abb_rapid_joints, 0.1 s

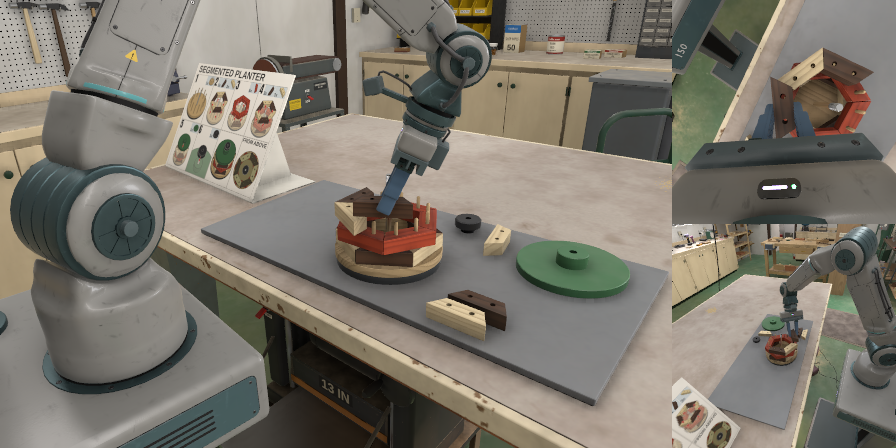R joints -14 27 -34 111 28 71 16, 453 -36 144, -26 31 -92, 77 63 0, 27. Torso joints 600. Base. Camera -54 -531 426, 58 70 -41, 76 -65 -4
MoveAbsJ [-14.1,26.9,-34.0,110.8,28.1,70.9,16.1], vmax, fine, tool0;
g_MoveTo 26.8;
Set_torso [600.3];
Set_base [0.0,0.0,0.0];

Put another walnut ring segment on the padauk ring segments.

MoveAbsJ [-14.1,27.1,-33.9,110.9,28.3,70.5,16.0], vmax, fine, tool0;
g_MoveTo 17.9;
